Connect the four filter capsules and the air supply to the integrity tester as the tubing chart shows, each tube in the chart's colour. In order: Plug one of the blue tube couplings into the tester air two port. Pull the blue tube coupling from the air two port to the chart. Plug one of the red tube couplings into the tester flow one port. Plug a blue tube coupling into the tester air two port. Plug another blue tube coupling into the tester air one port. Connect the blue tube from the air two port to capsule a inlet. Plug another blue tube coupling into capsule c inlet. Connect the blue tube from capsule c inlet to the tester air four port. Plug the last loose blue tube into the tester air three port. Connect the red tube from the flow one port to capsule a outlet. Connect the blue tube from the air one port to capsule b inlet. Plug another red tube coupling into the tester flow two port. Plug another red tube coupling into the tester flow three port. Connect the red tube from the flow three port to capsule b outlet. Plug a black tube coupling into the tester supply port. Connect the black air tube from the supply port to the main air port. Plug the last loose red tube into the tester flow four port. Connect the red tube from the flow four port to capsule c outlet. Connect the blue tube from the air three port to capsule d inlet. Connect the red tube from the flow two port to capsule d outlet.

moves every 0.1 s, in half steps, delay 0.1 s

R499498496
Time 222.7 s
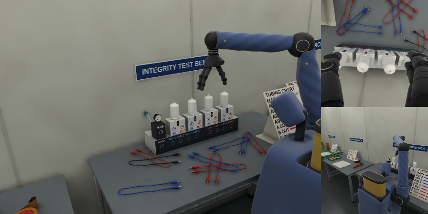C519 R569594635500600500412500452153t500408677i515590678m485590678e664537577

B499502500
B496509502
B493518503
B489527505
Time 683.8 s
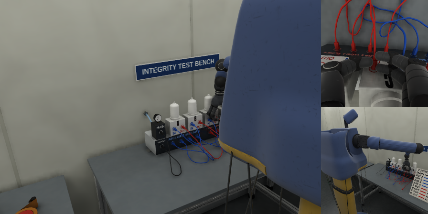C519 R580659654495600509413500451004t500485658i515510659m485514660e678538609

R496494500498504498500
R501494492496504496500
R501494490
R501494490496502498500
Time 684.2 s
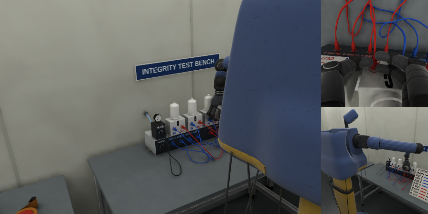C519 R580659654496600508413500451004t500485658i515510659m485514660e677538609

hold
hold
R499496494
R500496496t500513492i500491494m500489494
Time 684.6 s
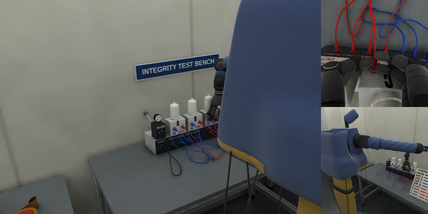C519 R580659653496600506412500452004t500485658i515510659m485514660e677538609

Rt500502498i500501499m500499498
Rt500494501i500509500m500506500
Rt500493501i500510500m500506500
Rt500493501i500509501m500506501
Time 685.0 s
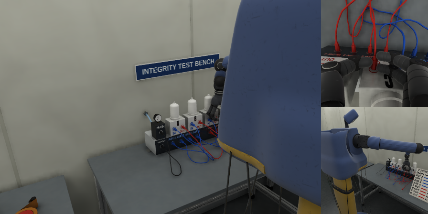C519 R580659653497600506412500452011t500483658i515515659m485516660e677538609

R498496496t500497500i500504500
Ri500501500m500501500
hold
hold
R500496498502494502500t500502500m500499500
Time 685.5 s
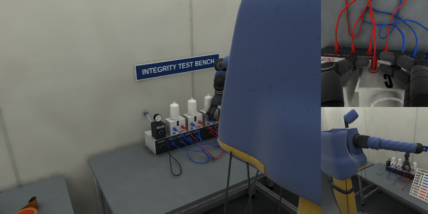C519 R580659653497600506412500452020t500478658i515521660m485520660e677538609

R500494498504488502500t500506498i500497499m500496499
Rt500510496i500493497m500493497
R500496498502496500500t500512494i500490496m500491496
Rt500497501i500500501m500501501
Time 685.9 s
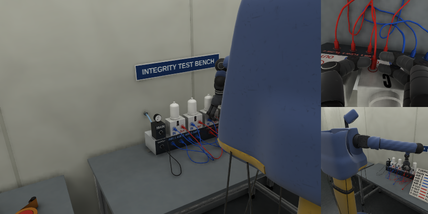C519 R580658653496600507415500447012t500483657i515518659m485517659e678538609

R498496496t500495502m500503502
Rt500495503i500504503
Rt500503501i500497501m500496501
Rt500506500
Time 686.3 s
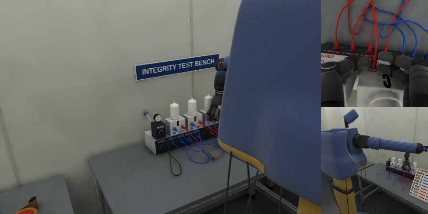C519 R580658653496600508415500447015t500480658i515517660m485518660e678538609

Rt500506500i500495500m500495500
Rt500499500i500495500m500495500
Rt500499499i500495500m500499499
Rt500502498i500499499m500498498
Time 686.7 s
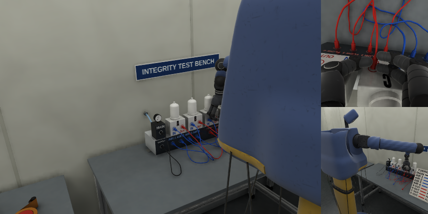C519 R580658653495600508415500447007t500484659i515513660m485514661e678538609

Rt500505498m500498498
Ri500500499
Rm500497499
Rt500505498i500498499m500496499
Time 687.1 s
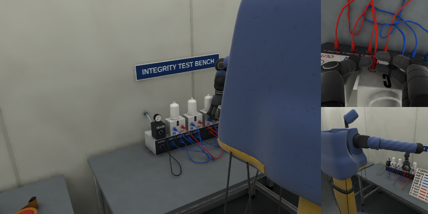C519 R580658653496600508415500447006t500484659i515512660m485514660e678538609

Rt500505497
Ri500497499m500495498
hold
Rt500507496m500494497
hold
Rt500508496i500496498m500493497
hold
hold
Rt500509494i500495497m500492496
hold
Rt500510494i500494497m500491496
hold
Rt500511493i500493496m500490495
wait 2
Rt500513493i500492496m500489495
hold
Rt500513492i500491495m500488494
hold
Rt500514491m500487493
hold
Rt500515490i500490494
hold
Rt500516489m500486492
R498496500i500489494
R494496505
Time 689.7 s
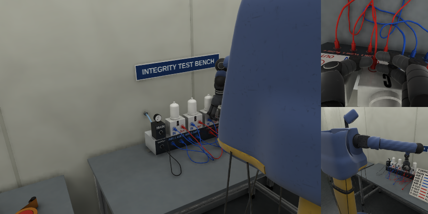C519 R580658653496600508415500447006t500485659i515511660m485514661e678538609

R493496509t500517488i500488493m500485491e486496505
R491496511
R491496511
Rt500518488i500488493m500483491
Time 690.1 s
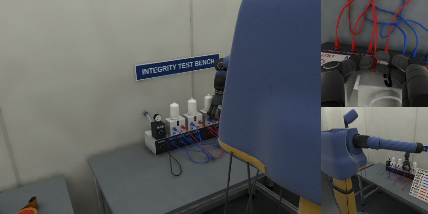C519 R580658654496600507415500447005t500485659i515511660m485514661e677537610

Ri500486492
Rt500519487
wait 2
R496494500
R499494492
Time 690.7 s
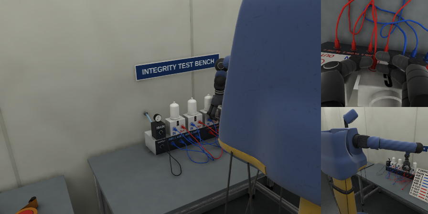C519 R580658654496600508415500447005t500485659i515511660m485514661e677537609

R501496490t500520486i500485491m500482490
hold
hold
R499496494t500518488i500487492m500484491
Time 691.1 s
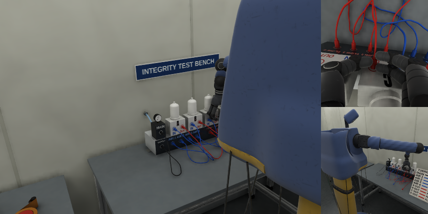C519 R580658654495600508415500447005t500485659i515511660m485513661e678537609

R497496494t500509493i500496496m500493495
Rt500498498i500506499m500503498
Rt500494500i500509500m500507499
R500496496t500493500i500510501m500508500
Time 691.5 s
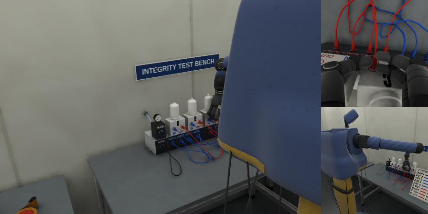C519 R580658653496600508415500447007t500484658i515513659m485514659e678537609

R500496498500500500500i500506501m500506501
Rt500498500m500502501
hold
Rt500503500
R502496496507500505500t500505499i500498499m500498499
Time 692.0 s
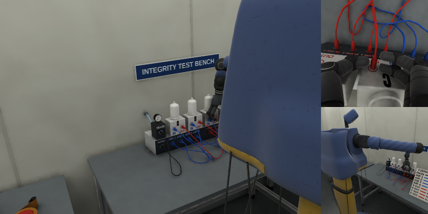C519 R580658653495600507415500447021t500478659i515520660m485521660e678537609

R502498496515500509500t500502500i500498500m500497500
R504500496519500512500t500503498i500497499m500497498
R501500494519500512500t500505497i500495498m500495498
Rt500499500i500499500m500499500
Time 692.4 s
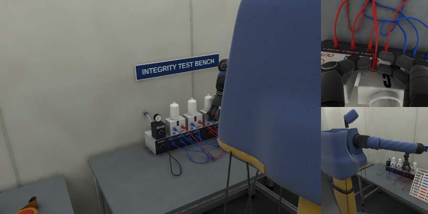C519 R580659653491598515415500447015t500481658i515519660m485518660e684537607

R498496496504500504500m500501501
Rt500496502
Ri500501501
hold
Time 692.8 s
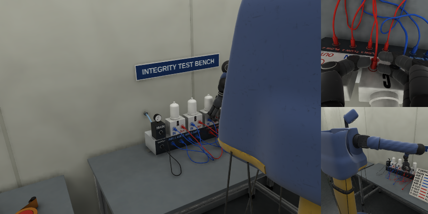C519 R580659653487597520415500447014t500481658i515517659m485518660e687538605

hold
R502496496
R502498496
R502498496
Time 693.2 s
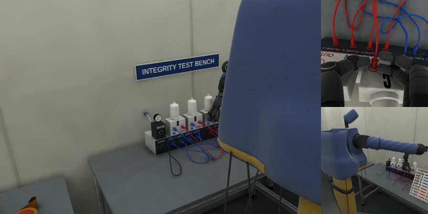C519 R580659653487597520415500447015t500480658i515518660m485518660e688537605

hold
hold
Rt500505500i500496500m500496500
Rt500506500i500495500m500495500
Ri500495500
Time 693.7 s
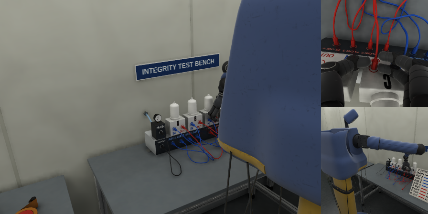C519 R580659653487597520415500447014t500481658i515517660m485517660e688537605

Rt500504500i500495500m500500501
Rt500498500i500495500m500501500
Rt500500499i500499499m500499499
Rt500503497i500496497m500495498
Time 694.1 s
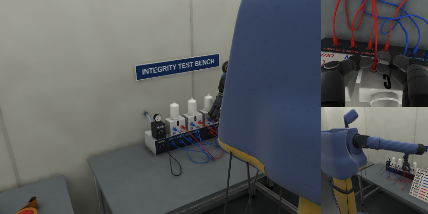C519 R580659653487597520415500447007t500485659i515513661m485515661e688537605

Rt500505497
hold
Rt500505498i500496498
Rm500495498
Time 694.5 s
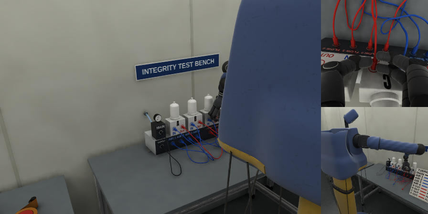C519 R580659653487597520415500447006t500485658i515512660m485514660e688538605

hold
Rt500506497i500495498
Ri500495497m500494497
Rt500507496i500494497
Rm500493497
Rt500508496
Ri500494496m500492496
Rt500509495i500493496
Rm500491496
hold
Rt500510494i500492495
hold
Rt500511493i500491495m500490495
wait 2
R498496498t500513493i500491495m500488495
hold
Rt500514492i500490494m500488494
Ri500489494m500487493
Rt500515491m500486493
R496498498i500488494
R494498503t500516490i500488493m500485492
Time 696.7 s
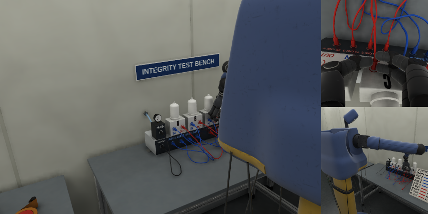C519 R580659653487597521415500447005t500485659i515511660m485514661e688537605

R493498507
R491496509
R491496511t500517489i500487492m500484492
hold
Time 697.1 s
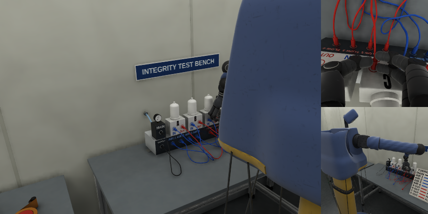C519 R580659653487597520415500447005t500485659i515510660m485514660e687538605

R491496511t500518488i500486492m500484491
hold
hold
Rt500519487i500485491m500483490
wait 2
R496496500
R501496492
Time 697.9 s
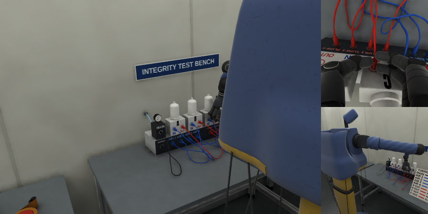C519 R580659653487597520415500447005t500485659i515510660m485514660e687538606

R501496490
hold
R499496492
hold
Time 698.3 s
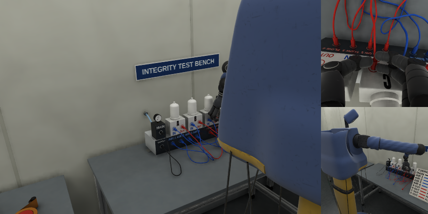C519 R580659653487597521415500447004t500485659i515510660m485514660e688538605

hold
Rt500514490i500492494m500488493
R499498494t500502497i500502498m500498497
Rt500494499i500509500m500505499
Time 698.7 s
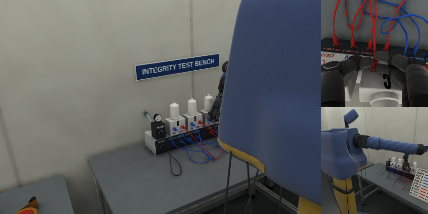C519 R580659653487597521415500447005t500485659i515510659m485514660e688538605

R499496494t500493500i500510501m500506500
Rt500492501i500509501m500507501
Rt500497501i500504501m500503501
Ri500501500
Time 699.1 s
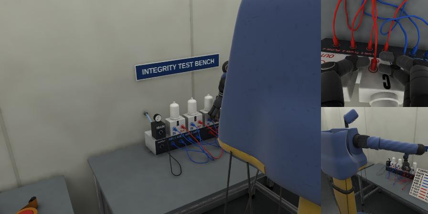C519 R580659653487597520415500447020t500478659i515520660m485520660e688538605

Rt500501500
R500492496t500498500i500502500m500502500
R503470490500498500500
R508452477500490500500t500498500
R518462452500464500500e539478484
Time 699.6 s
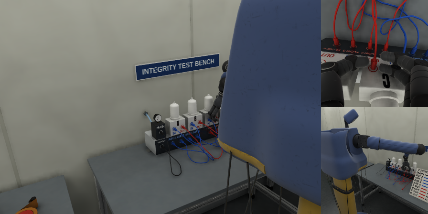C519 R580657652487597520416500447023t500477659i515522660m485521660e689537605

R523490429500438498500e546480480
R526512419498422498500
R524526417498416498500
R524532417498414498500
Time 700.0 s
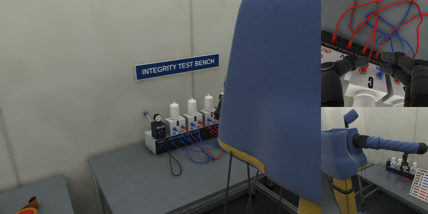C519 R585654640482597514441501419024t500476659i515523660m485522660e698533601

R525534419498416498500
R521530420498418498500
R523528422500418498500e508500495
R521528424500416498500
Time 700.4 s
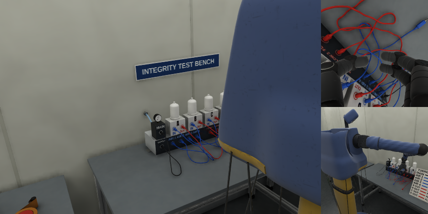C519 R589661623479598501499500400024t500476659i515523660m485522660e703534598

R519526430500416498500
R516522436500416498500
R515520444502416498500
R511516451502418498500e469502517
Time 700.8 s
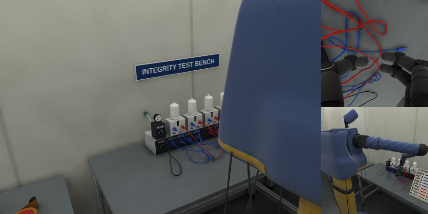C519 R594667608484598489556501417024t500476659i515523660m485522660e702535598

R508514457502418498500
R507510463502418498500
R509510465502416498500
R505510465504416498500
